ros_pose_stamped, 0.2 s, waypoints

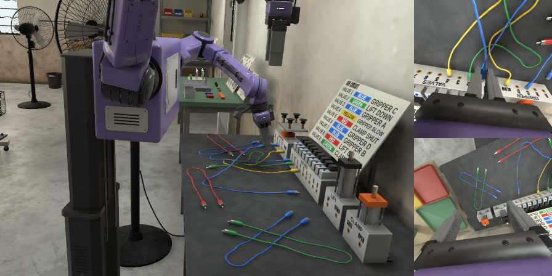R 391 -163 459, 0 0 -100, 0 100 0, 94. L 438 315 107, 27 4 -96, -16 99 0, 12. Base. Camera 305 -1079 541, -6 95 -30, 100 8 5
right_pose: {position: {x: 0.3908, y: -0.1632, z: 0.4589}, orientation: {x: -0.001, y: 1.000, z: 0.001, w: 0.001}}
right_gripper: {position: 0.0940}
left_pose: {position: {x: 0.4380, y: 0.3147, z: 0.1073}, orientation: {x: -0.079, y: 0.987, z: 0.009, w: 0.139}}
left_gripper: {position: 0.0121}
base: {forward: 0.0000, left: 0.0000, turn_left: 0.000}

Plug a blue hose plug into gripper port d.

right_pose: {position: {x: 0.3910, y: -0.1632, z: 0.4589}, orientation: {x: -0.001, y: 1.000, z: 0.001, w: 0.001}}
left_pose: {position: {x: 0.4323, y: 0.3561, z: 0.1052}, orientation: {x: -0.080, y: 0.987, z: 0.012, w: 0.138}}
left_gripper: {position: 0.0004}
